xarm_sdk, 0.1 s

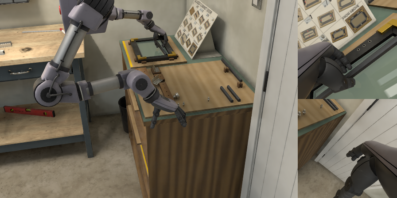R 256 -318 93, -1 -10 -100, 100 5 -2, 96, tips 15 -12 123, 26 105 124, 5 106 125, -16 106 122, -40 102 103. L 433 626 41, 0 -2 -100, -100 3 0, 20, tips 15 -29 125, 22 -65 125, 5 -64 124, -11 -40 65, -27 -37 59. Base. Camera 16 -1375 843, 14 85 -51, 98 -18 -4
right.set_servo_cartesian([256.3, -317.5, 92.9, -179.1, 5.5, 92.8])
right.set_gripper_position(850)
right.move_thumb(15.0, -12.0, 123.1)
right.move_index(25.9, 105.4, 124.4)
right.move_middle(5.0, 106.2, 125.3)
right.move_ring(-16.1, 106.2, 121.7)
right.move_little(-39.7, 102.0, 103.2)
left.set_servo_cartesian([433.5, 625.9, 41.3, -180.0, -1.0, -91.8])
left.set_gripper_position(181)
left.move_thumb(14.9, -28.9, 124.6)
left.move_index(22.0, -64.6, 125.3)
left.move_middle(5.0, -64.1, 123.8)
left.move_ring(-11.4, -40.4, 64.8)
left.move_little(-27.0, -37.4, 58.5)
base.move(0.0, 0.0, 0.0)

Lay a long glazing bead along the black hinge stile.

right.set_servo_cartesian([256.7, -317.7, 93.1, -179.1, 5.5, 92.8])
left.set_servo_cartesian([437.3, 624.5, 48.1, -180.1, -0.2, -90.7])
left.set_gripper_position(202)
left.move_thumb(14.8, -28.9, 124.6)
left.move_index(22.0, -64.0, 125.4)
left.move_middle(5.0, -69.6, 126.7)
left.move_ring(-11.4, -40.2, 65.3)
left.move_little(-27.2, -37.4, 58.7)
